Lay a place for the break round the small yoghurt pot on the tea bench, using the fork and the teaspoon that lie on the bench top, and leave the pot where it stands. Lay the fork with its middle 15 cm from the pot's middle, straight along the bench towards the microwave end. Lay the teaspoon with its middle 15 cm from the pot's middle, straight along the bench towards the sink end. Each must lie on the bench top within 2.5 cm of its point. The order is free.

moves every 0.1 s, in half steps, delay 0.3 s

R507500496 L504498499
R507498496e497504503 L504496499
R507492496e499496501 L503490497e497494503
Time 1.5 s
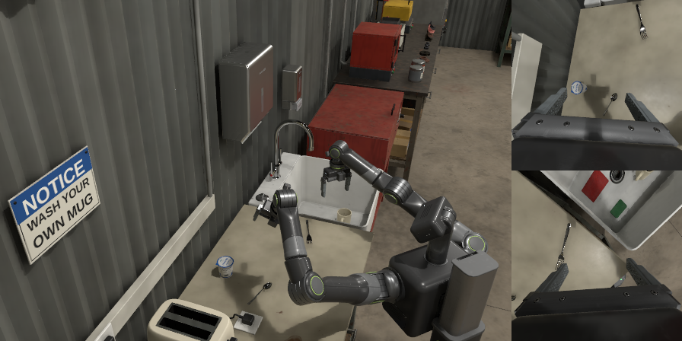C531 R586799693500600500592500540110e642770653 L511772601478586547590536475110e538771521

R507484496e499488501 L503482497e497486503
R507476496e499480501 L504474499e497476503
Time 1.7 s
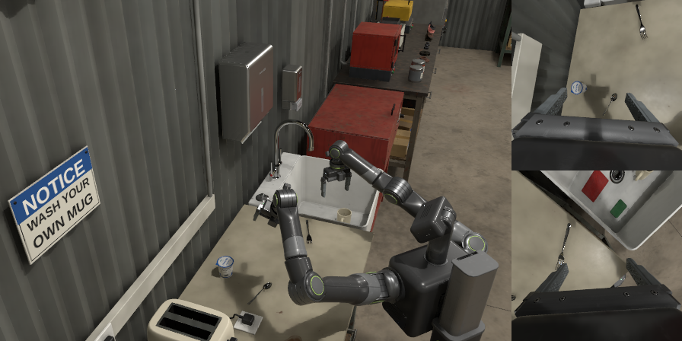C531 R586799693500600500592500540110e642770653 L511772601479586547590536475110e538771521

R507468496e499472501 L504466499e497468503
R506462497e499470504 L503458500e500460503
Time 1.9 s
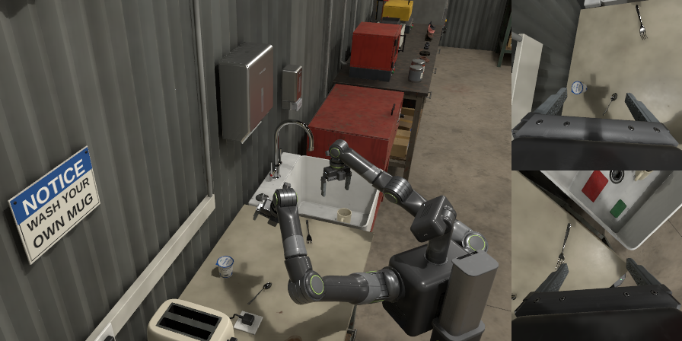C531 R586798693500600500592500540110e642769653 L511771601479586547590536475110e538770521

R506454497e499470510 L501452499e504450501
R507448496e500466508 L504446499e510442499
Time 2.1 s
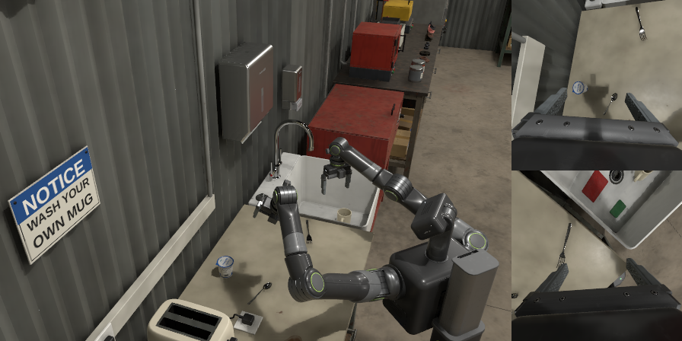C531 R586795693500600500592500540110e642767653 L511767601479586547590536475110e538767521

R507446496e500458503 L504444499e514438500
R507452496e499460501 L504450499e504452501
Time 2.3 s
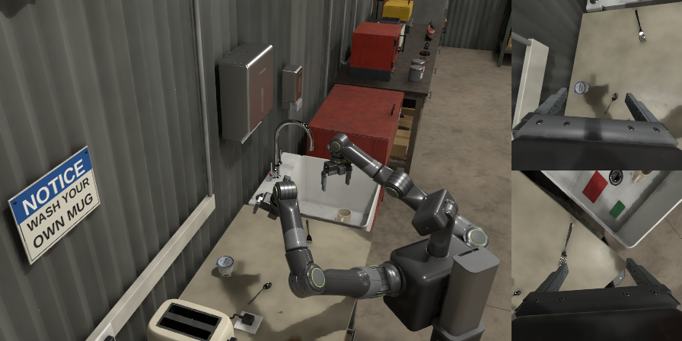C531 R586790693500600500592500540110e642763653 L511763601479586547590536475110e538763521

R506456497e499460501 L503454497e497458503
R506458497e499462501 L501456499e497460503
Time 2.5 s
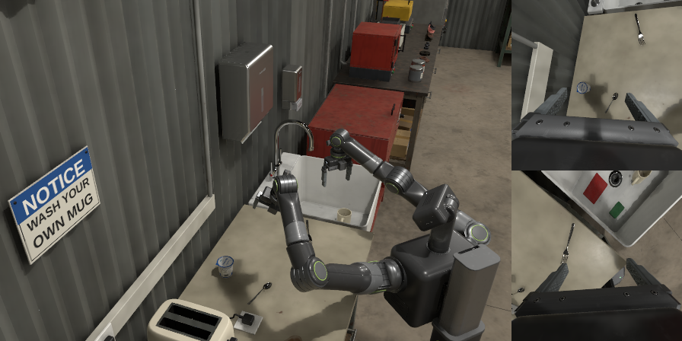C531 R586784693500600500592500540110e642758654 L511757601479586547590536475110e540756520

R506454497e499460501 L503454500e501454501
R507454496e499460501 L504452499e501454501
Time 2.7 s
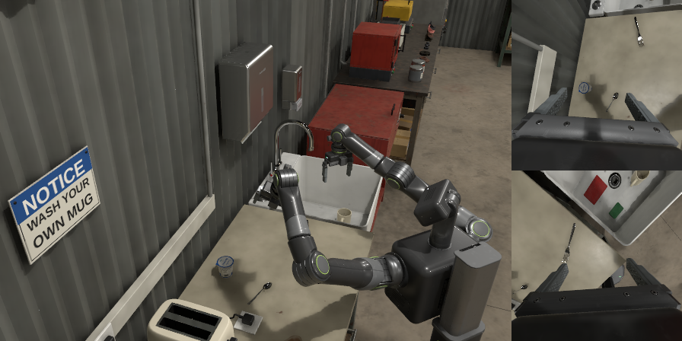C531 R586777693500600500592500540110e642751654 L511750601479586547590536475110e540748520

R507454496e499460501 L506452497e500456503
R507456496e499462501 L503454497e499458501
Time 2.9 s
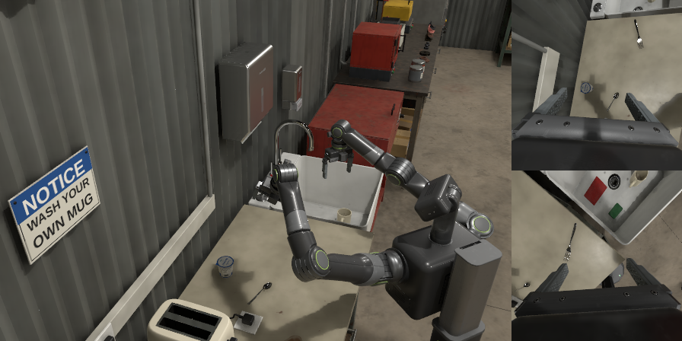C531 R586774693500600500592500540110e642748654 L511747601479586547590536475110e540745520

R506456497e499460501 L501454499e499456501
R506456497e499460501 L504454499e500456503
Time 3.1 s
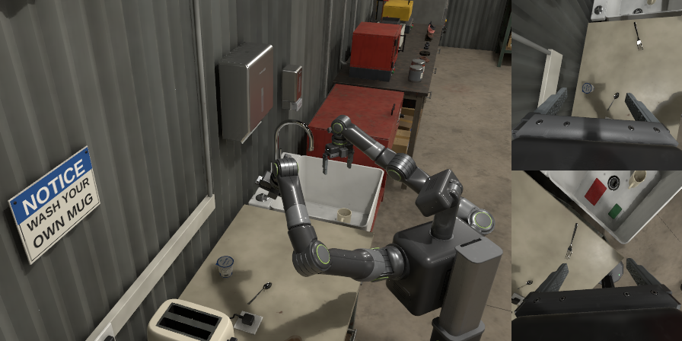C531 R586769693500600500592500540110e642743654 L511741601479586547590536475110e541740520

R506456497e499460501 L504454499e500456503
R507454496e499460501 L504454499e500456503
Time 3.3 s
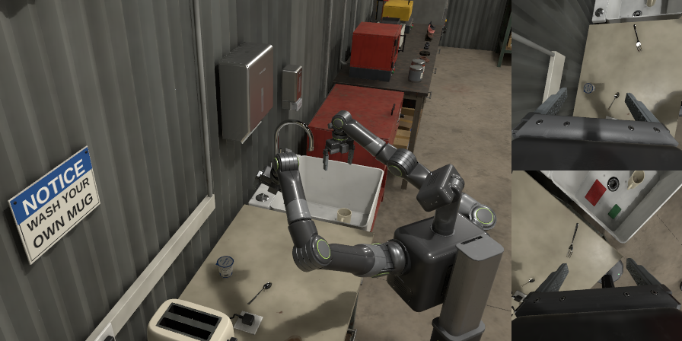C531 R586764693500600500592500540110e642738654 L511736601479586547590536475110e541735520

R507456496e499460501 L504454499e499456501
R507456496e499462501 L503454497e497458503
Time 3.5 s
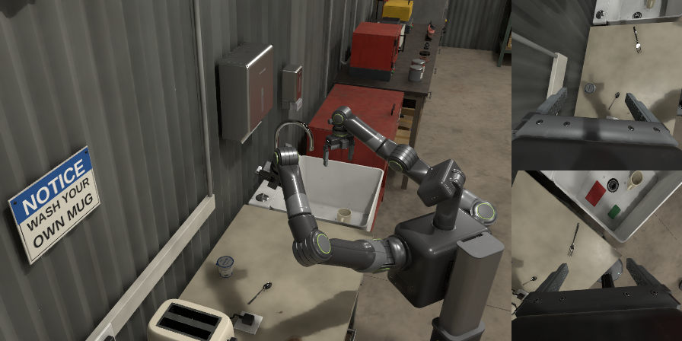C531 R586759693500600500592500540110e642733654 L511731601479586547590536475110e541730520

R507458496e499462501 L503456497e496460501
R507456496e499460501 L504454499e499456501
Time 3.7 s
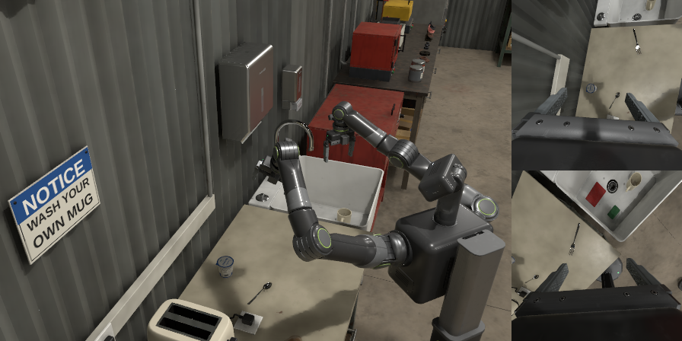C531 R586752693500600500592500540110e642725654 L511725601479586547590536475110e541722520

R507454496e499460501 L504452499e501454501
R508454497e499460501 L504454499e500456503
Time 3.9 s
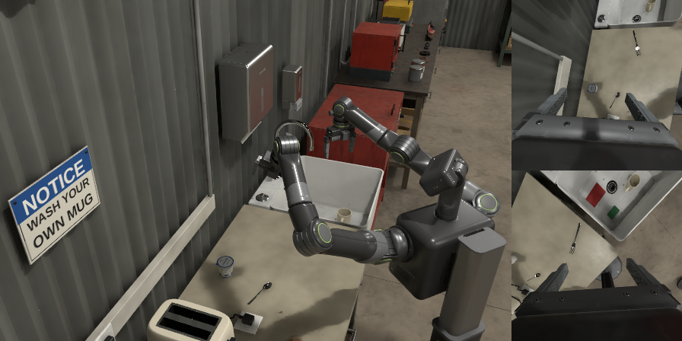C531 R586749693500600500592500540110e642723654 L511721601479586547590536475110e540720520

R508454497e499462501 L506454497e500456503
R507456496e499462501 L504454499e500456503
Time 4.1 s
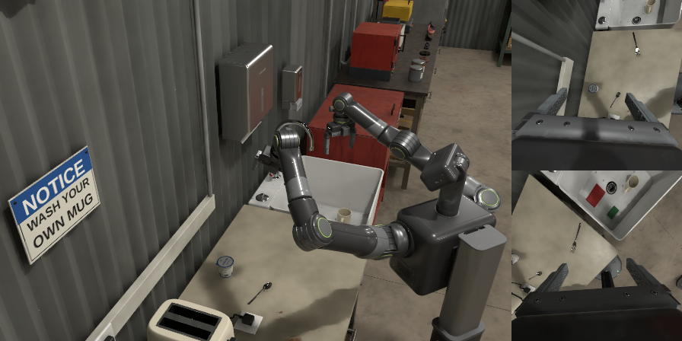C531 R586742693500600500592500540110e642715654 L511715601479586547590536475110e541713520

R507458496e499462501 L503454497e499456501
R507458496e499462501 L503456497e497460503
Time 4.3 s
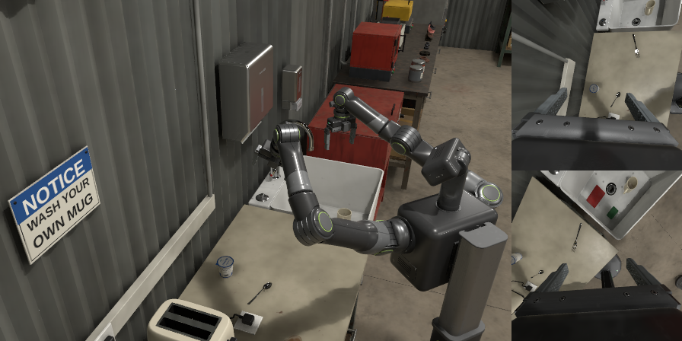C531 R586739693500600500592500540110e642713654 L511711601479586547590536475110e540710520

R507462496e497464503 L504460499e490466504
R507468496e497456494 L504466499e482478507
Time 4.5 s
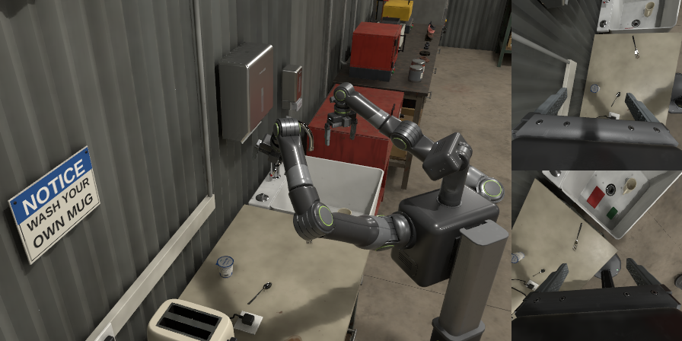C531 R586732693500600500592500540110e642705654 L511705601479586547590536475110e540703520

R507476496e497466494 L504474499e486484506
R508484494e499484499 L503484497e496486504
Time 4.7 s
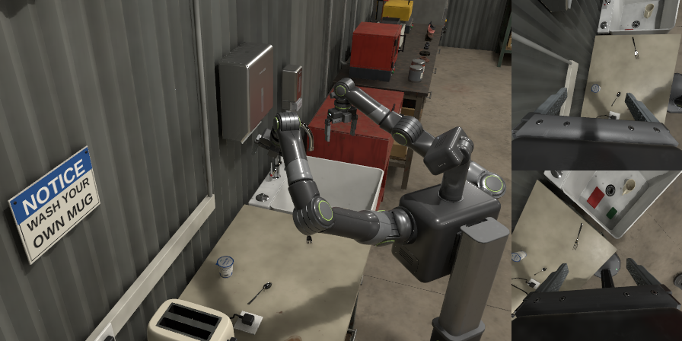C531 R586728693500600500592500540110e642701654 L511701601479586547590536475110e539699520

R508494494e499500501 L504492496e501492501
L506494497
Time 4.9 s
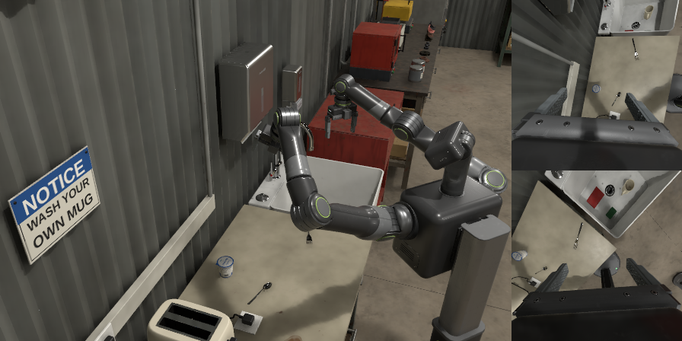C531 R586726693500600500592500540110e642698653 L511698601479586547590536475110e538698521

hold
L504498499
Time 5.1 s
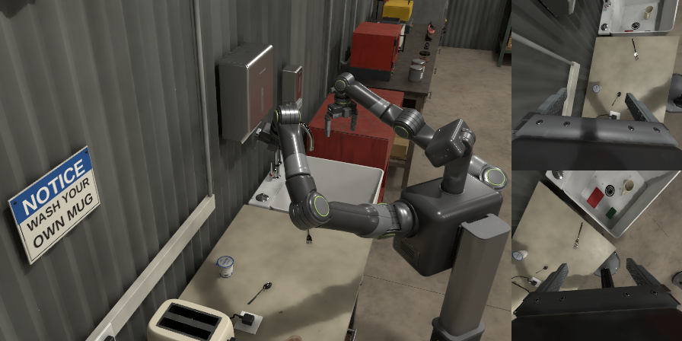C531 R586725693501600500592500540110e642695653 L510697601479586547590536475110e538697521

hold
L503500497500500500460
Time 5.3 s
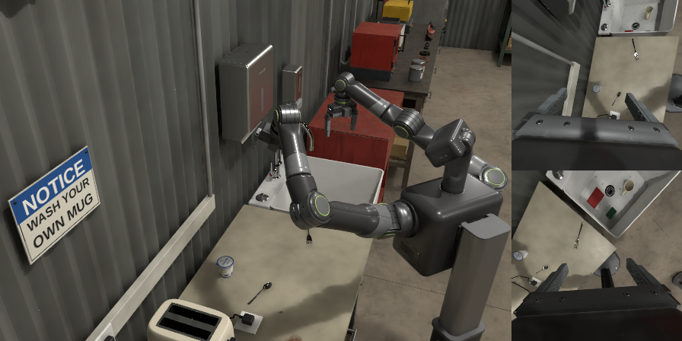C531 R585724693500600500592500540110e642695653 L511697601479586547590536475110e538696521

Re500498497 L493516507500500500460
L480540520499500499460
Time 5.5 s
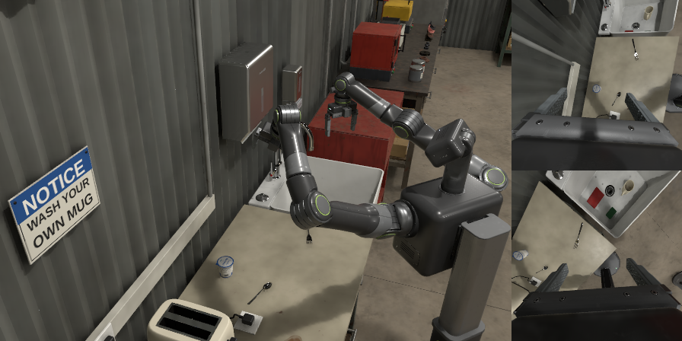C531 R586724693500600500592500540110e642696653 L511697601479586547590536475110e538696521

L469562531496498496500
L463576540493498496500
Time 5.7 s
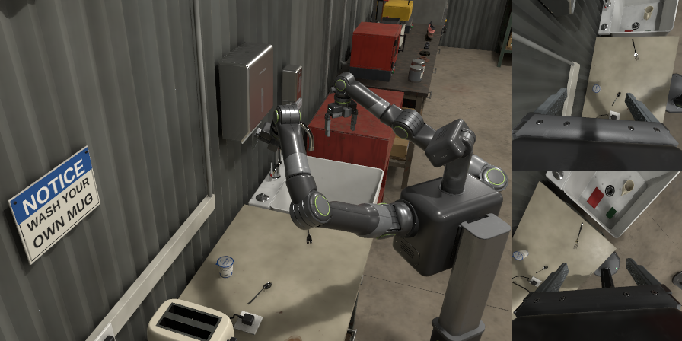C531 R586724693500600500592500540110e642696654 L510697601479586547590536475110e538696521

L466584542494500497460e456560541
L475584542496500496460e446586551
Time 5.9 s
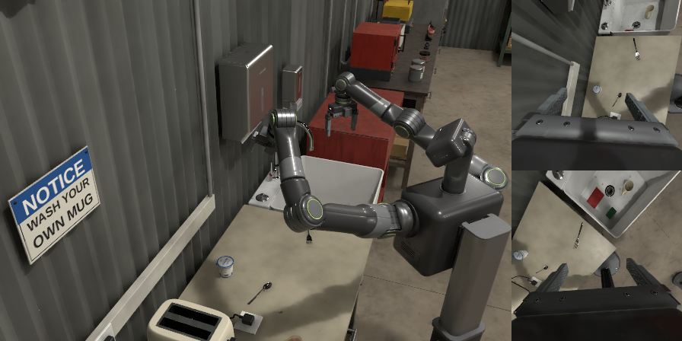C531 R586724693500600500592500540110e642695653 L507703604480586546590535475105e533701523

Re499502499 L479586544496498496464e455582548
Re500504500 L483588542496498496500e466578545
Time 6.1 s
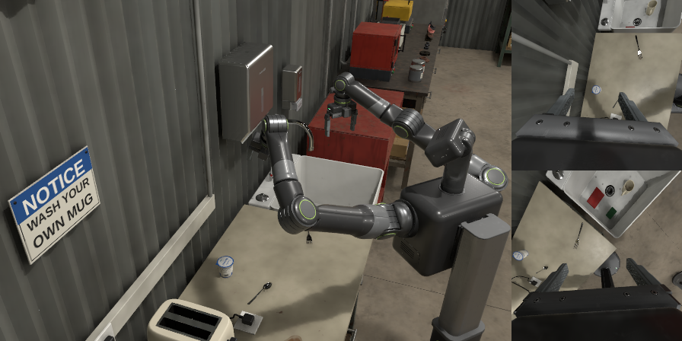C531 R585724693500600500592500540110e642695653 L502712609481588543591532475076e530704526

L490588541e470580547
Re499508504 L494590542497500497500e475584548
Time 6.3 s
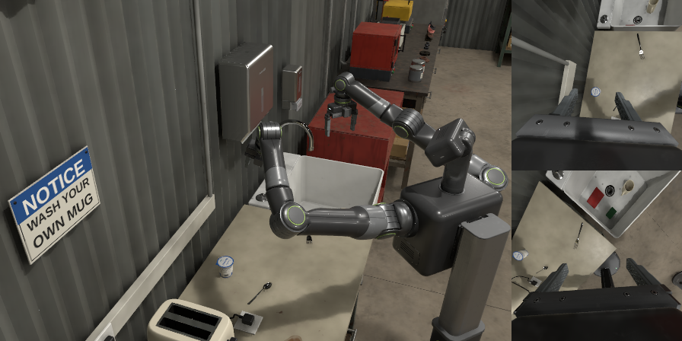C531 R585724693500600500592500540110e642695653 L499722615483589542592530474070e524713532

L500590545499498496500e479588552
Re499500499 L506590545499498496500
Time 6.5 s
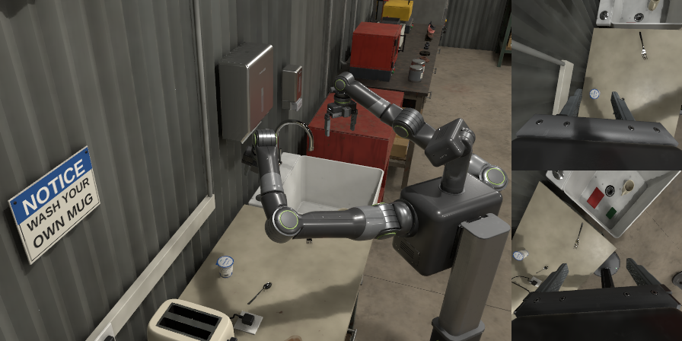C531 R585724693500600500592500540110e642695653 L497732620484590541593528475047e520721536

L511590545499500496500
L517586545499500496500
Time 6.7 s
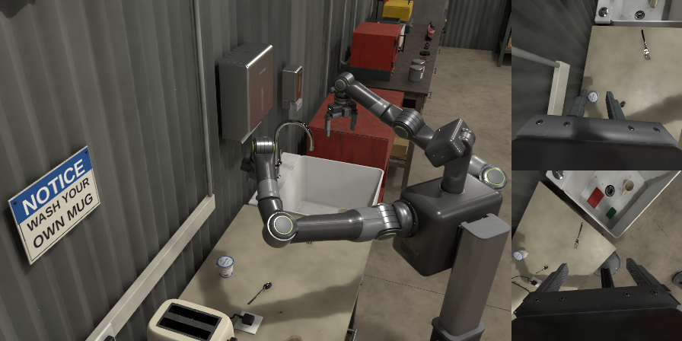C531 R585724693500600500592500540110e642696653 L496742625485590540593526474034e518729541

L523586545500498497500
L528586545501498496500
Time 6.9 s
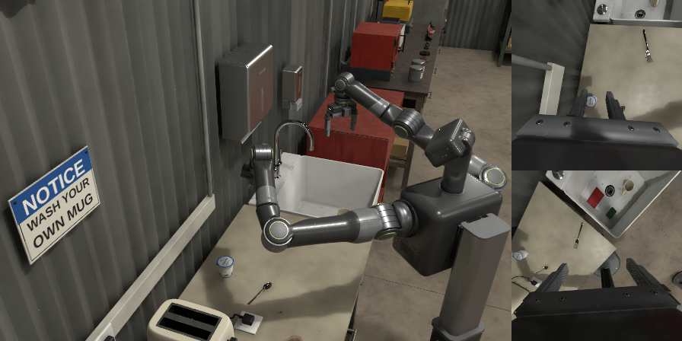C531 R585724694500600500592500540110e642695653 L496753630487591539594525475034e516738546

L534586545501498496500
L540582545501496496500
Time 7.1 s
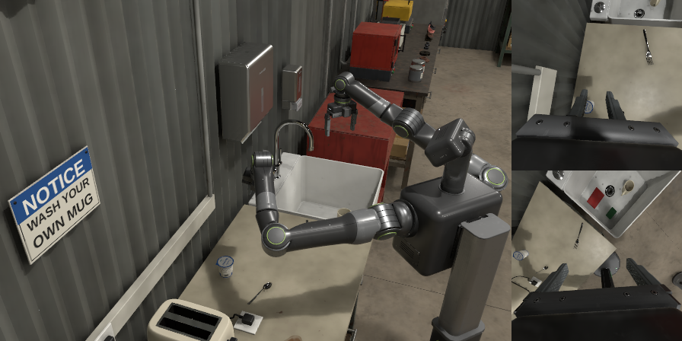C531 R585724693500600500592500540110e642695653 L499765637488591539594523475034e516752553

L544580544503496494500
L550578544503496494500
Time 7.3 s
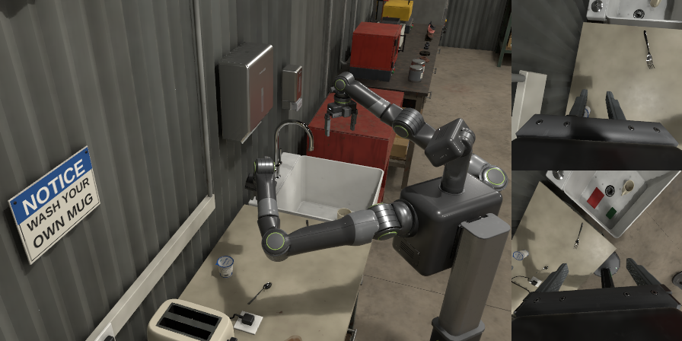C531 R585724693500600500592500540110e642695653 L501772641490591539595521476034e517757556

L555576541503496494500
L561574541503496494500
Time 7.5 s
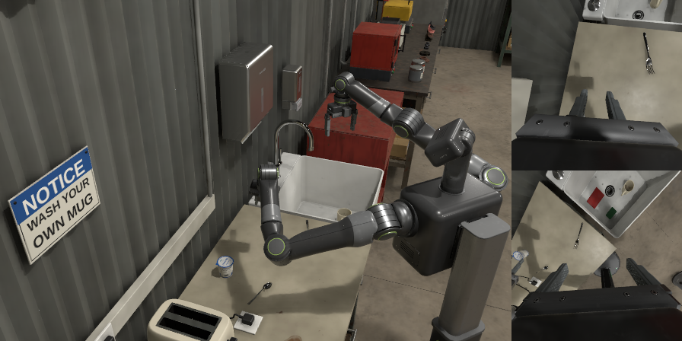C531 R585724693500600500592500540110e642695653 L505782646491591540595519477034e519766561

L565570540503494494500
L571566540504494493500
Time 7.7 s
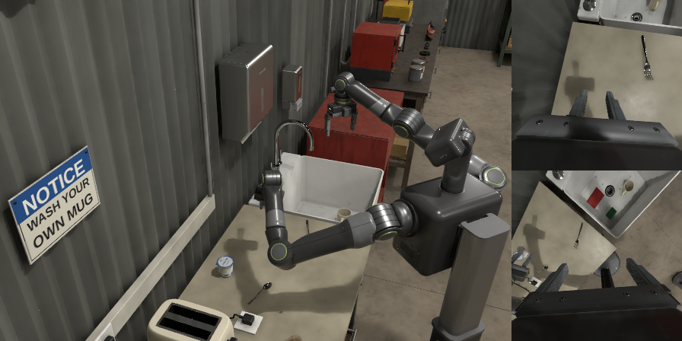C531 R585724693500600500592500540110e642695653 L511791651492591541596517479034e523776566

L576562537504494493500
L581558535503492492500
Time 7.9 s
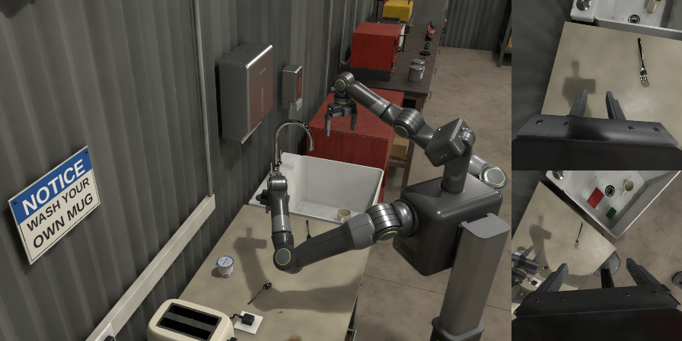C531 R585724693500600500592500540110e642695653 L517799656494591541597515481034e528785570

L583554532504490490500
L586550532504490490500
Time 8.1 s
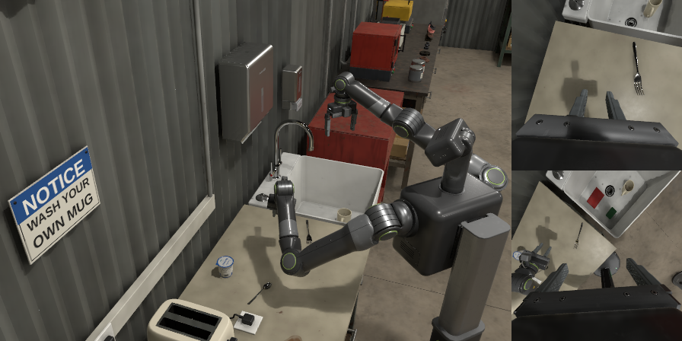C531 R585724693500600500592500540110e642695653 L525807660495590543598513483034e535794574

L585540528504490490500
L583534524503490492500
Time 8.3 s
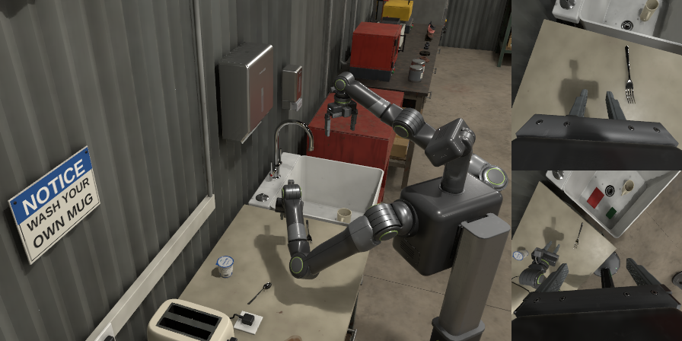C531 R585724693500600500592500540110e642695653 L533813664497590544599509487034e543802579

L575526518504492493500
L562518514503492494500
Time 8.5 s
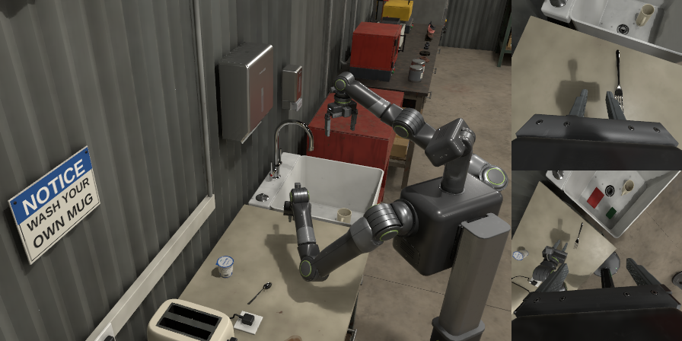C531 R585724693500600500592500540110e642695652 L543819668499589545599506491034e553808583

L538510507501494496500
hold
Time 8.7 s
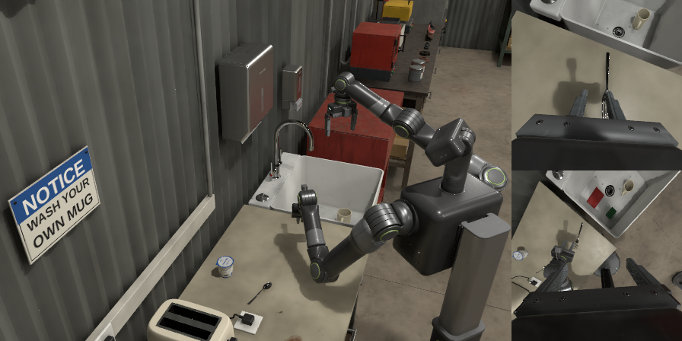C531 R586724693500600500592500540110e642695652 L553823671500589547600502495034e567815587

L503498500
hold
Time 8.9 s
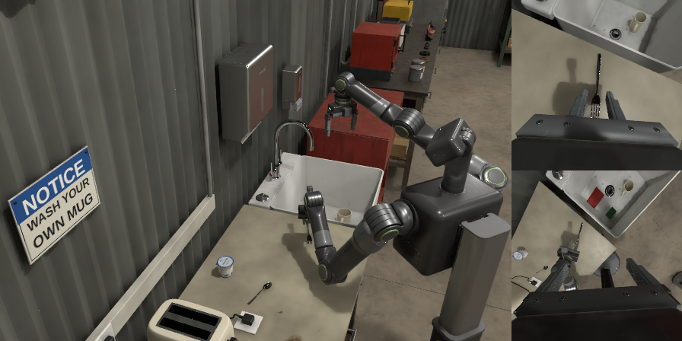C531 R586724693500600500592500540110e642695652 L557824672501588547600501498034e571817587

hold
hold
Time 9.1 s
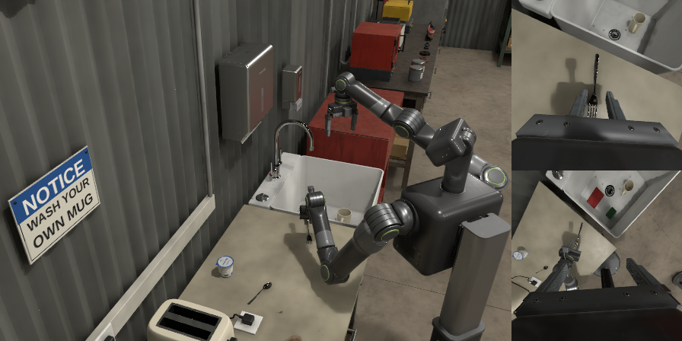C531 R586724693500600500592500540110e642695652 L558825672501588547600500498034e573817588

hold
L506496497
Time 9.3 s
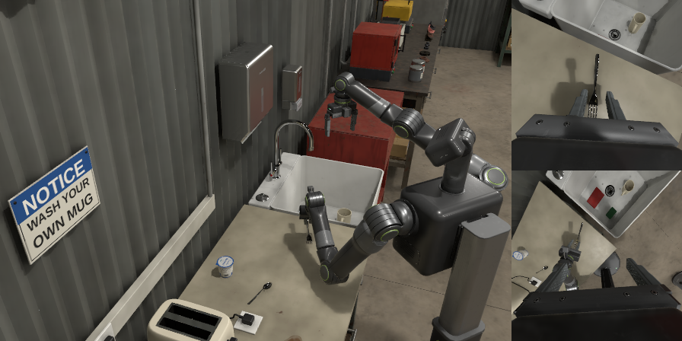C531 R585724693501600500592500540110e642695652 L558825672501588547600500498034e572817588

hold
hold
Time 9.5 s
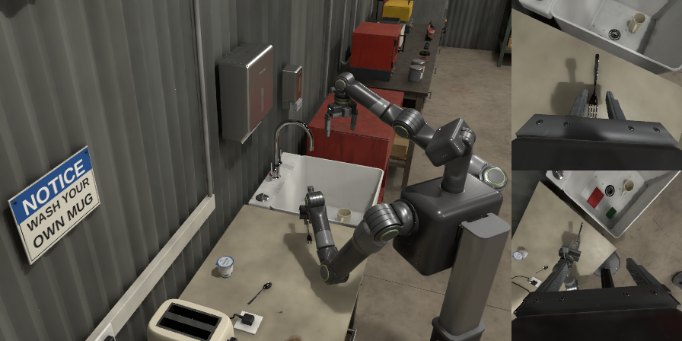C531 R586724693500600500592500540110e642695652 L558824672501588547600500498034e572817588

L501502501
L500518508
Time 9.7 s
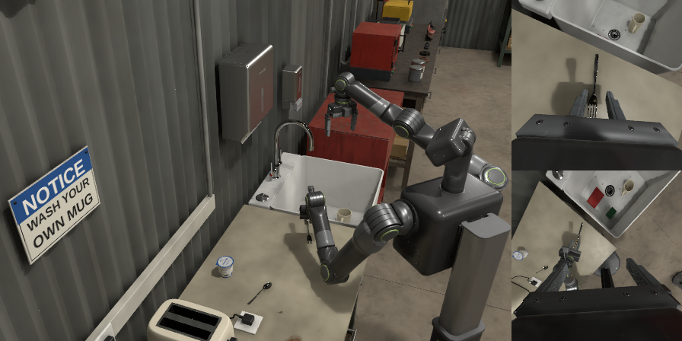C531 R586724693500600500592500540110e642695652 L558824672501588547600500498034e573817588

L497538514
L497552517
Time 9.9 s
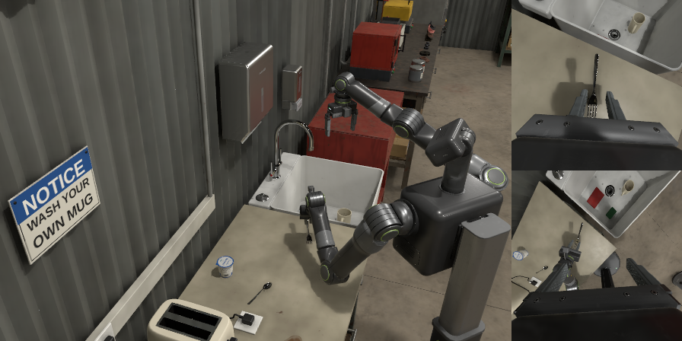C531 R586724693500600500592500540110e642695652 L558824672501588547600500498034e573817588

L499556518
L501550516500498500500
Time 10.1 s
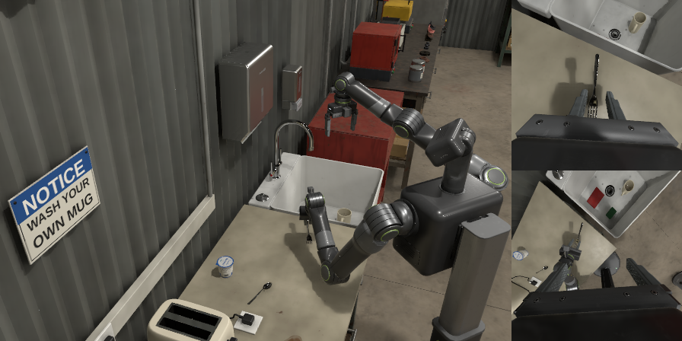C531 R586724693500600500592500540110e642695652 L558827674501588547600500498034e573817588

L501540513500498500473
L501528510
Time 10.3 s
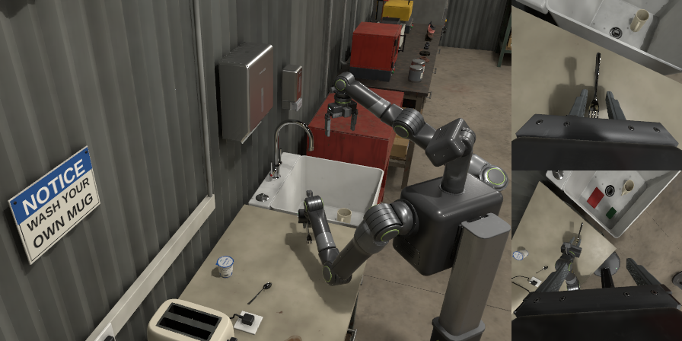C531 R586724693500600500592500540110e642695652 L557834676501588547600500498034e575818588

L503520506
hold
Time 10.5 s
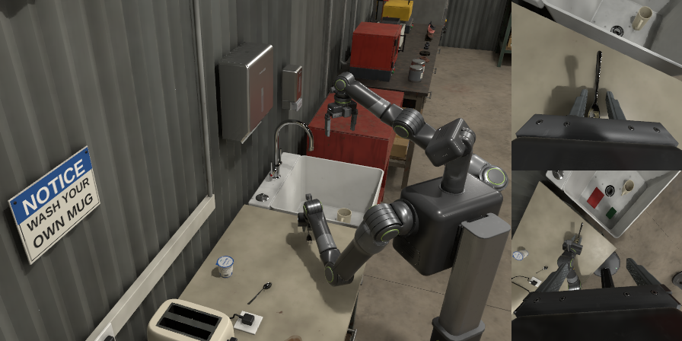C531 R586724693500600500592500540110e642695652 L557839678501588547600500499034e577819588

hold
L501498499500500500497
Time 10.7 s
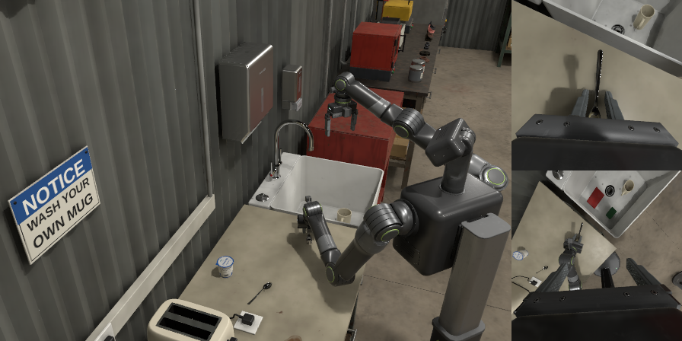C531 R586724693500600500592500540110e642695652 L557843679501588547600500499016e578819588

hold
hold
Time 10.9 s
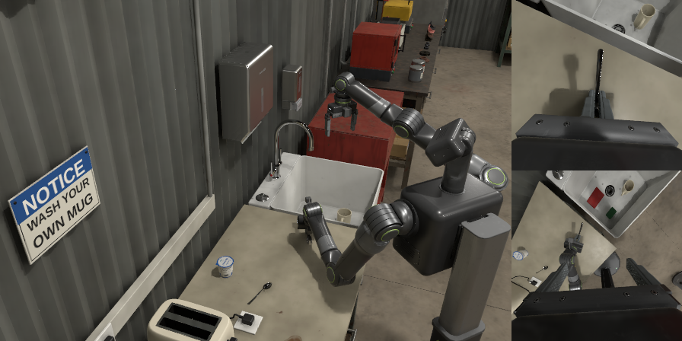C531 R586724693500600500592500540110e642695652 L557843679501588547600500499007e579819588

hold
hold
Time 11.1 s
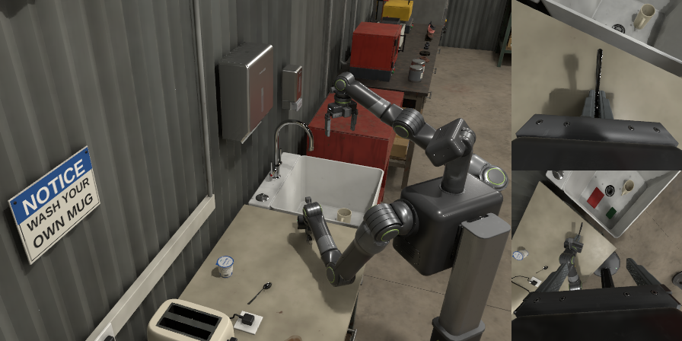C531 R586724693500600500592500540110e642695652 L557843679501588547600500499006e579819588

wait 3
L501476496
L496450490
L482430476
L466426460500498500500
